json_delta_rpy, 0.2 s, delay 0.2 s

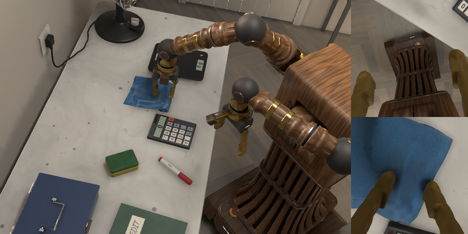R 413 -425 769, 0 0 -100, -74 67 0, 41. L 426 -62 919, 0 0 -100, 0 -100 0, 100. Camera 1096 444 1965, -42 -48 -77, -82 56 10

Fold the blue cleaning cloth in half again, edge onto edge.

{"right": {"grip": 0.30}}
